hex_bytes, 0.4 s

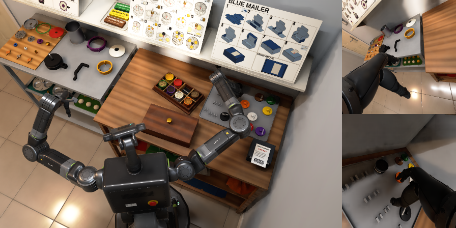R 314 1394 906, -1 100 -1, 100 1 3, 61, tips 15 9 124, 24 85 126, 6 84 125, -10 40 66, -22 39 60. L -564 1242 760, 0 100 0, 11 0 -99, 96, tips 15 12 123, 21 -106 124, 4 -106 125, -13 -107 122, -28 -104 102. Base. Camera 1471, -2 87 49, 100 3 0

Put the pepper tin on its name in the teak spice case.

B19A778477F87FF83E5E58008008008008008008008008008008008008008008008047FC801800800800000800800800800800800800800800800800800800800800800800800
